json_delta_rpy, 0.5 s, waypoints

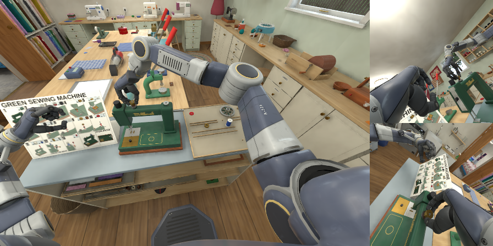R 567 133 270, 0 0 -100, 26 97 0, 17, tips 14 27 124, 24 59 125, 7 60 125, -10 40 60, -21 40 55. L 515 364 272, 46 -79 -41, -23 34 -91, 12, tips 17 -28 106, 17 -66 108, 6 -43 74, -10 -40 66, -21 -39 59. Base. Head -11 50. Camera 110 -13 622, 63 -13 -77, -20 -98 0

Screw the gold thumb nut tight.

{"right": {"position": {"x": 0.0, "y": 0.8, "z": 0.5}, "rotation": {"roll": -0.2, "pitch": -0.1, "yaw": -9.8}, "grip": 0.02, "thumb": {"thumb_x": 3.0, "thumb_y": 27.0, "thumb_z": -9.5}, "index": {"index_x": -3.0, "index_y": -14.5, "index_z": -5.5}, "middle": {"middle_x": -1.5, "middle_y": -14.5, "middle_z": -6.5}, "ring": {"ring_x": 0.0, "ring_y": 1.4, "ring_z": -3.9}, "little": {"little_x": -0.2, "little_y": 1.1, "little_z": -3.1}}, "left": {"position": {"x": -0.1, "y": 0.1, "z": 0.0}, "thumb": {"thumb_x": -0.4, "thumb_y": 0.1, "thumb_z": 0.0}, "index": {"index_x": 0.0, "index_y": 0.1, "index_z": -0.1}, "middle": {"middle_x": 0.0, "middle_y": -0.5, "middle_z": -0.7}, "ring": {"ring_x": 0.0, "ring_y": 0.0, "ring_z": 0.1}, "little": {"little_x": 0.2, "little_y": 0.0, "little_z": -0.6}}}
